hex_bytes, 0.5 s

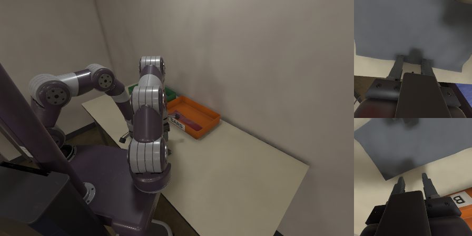R -97 708 715, 0 100 -1, -43 1 90, 48. L -238 746 664, 0 100 0, 62 0 -79, 48. Base. Camera 760, -2 62 78, 100 3 0

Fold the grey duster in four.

98E97C8B77F67F96047E18008008008008008007D1800800800
